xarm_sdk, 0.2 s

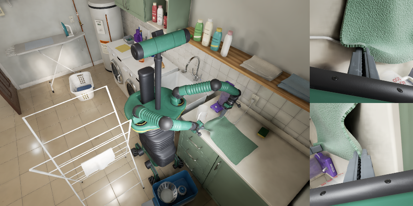R 348 282 915, 0 73 -68, 0 -68 -73, 3. L 348 524 919, 4 -45 -89, 5 -89 45, 3. Base. Camera 874 -567 2173, -59 38 -72, 55 84 -1
right.set_servo_cartesian([347.7, 281.5, 914.7, -132.8, 0.1, -0.1])
right.set_gripper_position(23)
left.set_servo_cartesian([347.6, 523.6, 919.0, 153.0, -0.7, 3.6])
left.set_gripper_position(24)
base.move(0.0, 0.0, 0.0)

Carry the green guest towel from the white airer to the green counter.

right.set_servo_cartesian([329.9, 281.5, 901.9, -134.9, 0.2, 3.1])
right.set_gripper_position(3)
left.set_servo_cartesian([329.3, 525.0, 905.2, 155.1, -0.2, -3.0])
left.set_gripper_position(3)
base.move(-0.2, 0.0, 0.0)
